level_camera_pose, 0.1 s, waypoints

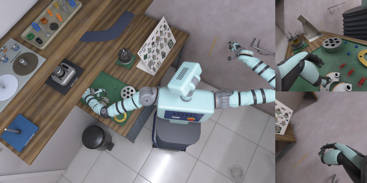R 564 1188 735, 1 97 26, 3 -26 97, 0, tips 28 65 80, 24 92 102, 4 34 54. L -409 1463 507, 27 91 -31, -65 -7 -76, 38, tips 13 -14 105, 20 -65 106, 5 -65 105. Base. Camera 2351, -8 93 35, 100 8 0
R641797434501597526503474597000t500500500i500500500m500500500 L398866377527591469435493424038t500500500i500500500m500500500 B500500500

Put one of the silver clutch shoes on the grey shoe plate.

R641797434501597526503474596000 L399879378527591469436493424038i500501500m500501500
